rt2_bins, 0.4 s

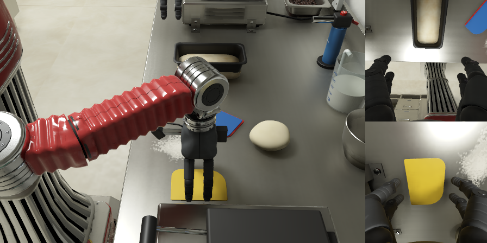R 613 -295 34, 1 0 -100, -1 100 0, 95, tips 18 -56 147, 18 55 147, -18 55 147, -18 -55 147. L 542 146 221, 0 0 -100, 0 -100 0, 126, tips 18 74 147, 18 -74 147, -18 -74 147, -18 74 147. Camera 592 -804 637, -2 75 -67, 100 2 0

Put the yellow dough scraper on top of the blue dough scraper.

0 129 128 117 128 128 129 62 128 128 128 128 128 128 128 128 128 128 128 128 128 128 128 128 128 128 0 128 128 128 128 128 128 128 128 128 128 128 128
